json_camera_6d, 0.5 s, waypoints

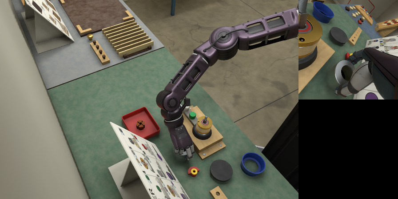R 119 175 909, 0 63 78, 50 68 -54, 59, tips 12 2 105, 20 74 106, 5 73 105, -8 34 56, -18 32 50. Base. Camera 861, 0 -63 -78
{"arm": {"position": [0.119, 0.175, 0.909], "rotation": [0.868, -0.386, 0.311, 0.496, 0.678, -0.543], "gripper": 0.059, "thumb": [0.012, 0.002, 0.105], "index": [0.020, 0.074, 0.106], "middle": [0.005, 0.073, 0.105], "ring": [-0.008, 0.034, 0.056], "little": [-0.018, 0.032, 0.050]}, "base": [0.000, 0.000, 0.000]}

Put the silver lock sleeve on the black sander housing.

{"arm": {"position": [0.119, 0.175, 0.909], "rotation": [0.869, -0.386, 0.311, 0.496, 0.678, -0.543], "gripper": 0.041, "thumb": [0.014, 0.019, 0.105], "index": [0.019, 0.065, 0.105], "middle": [0.005, 0.064, 0.104], "ring": [-0.008, 0.034, 0.051], "little": [-0.017, 0.033, 0.047]}, "base": [0.000, 0.000, 0.000]}
